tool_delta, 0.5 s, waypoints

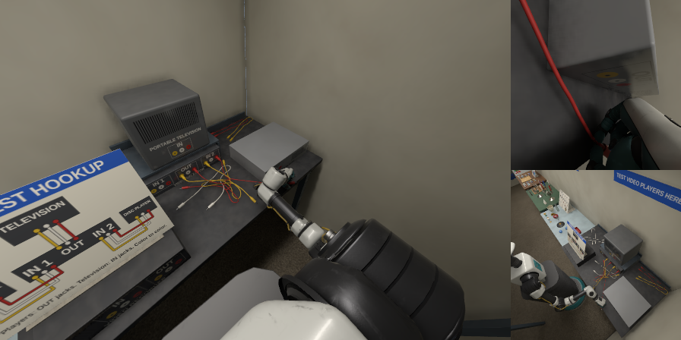R 178 670 533, 55 84 -1, 3 0 100, 0, tips 17 38 105, 20 52 106, 7 45 63, -11 42 56, -22 42 51. Base. Head -38 45. Camera 670, 1 73 69, 100 -1 0

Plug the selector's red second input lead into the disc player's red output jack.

R497503503499500498501t502510495i501491495m500500500r500500500l500500500 B500500500
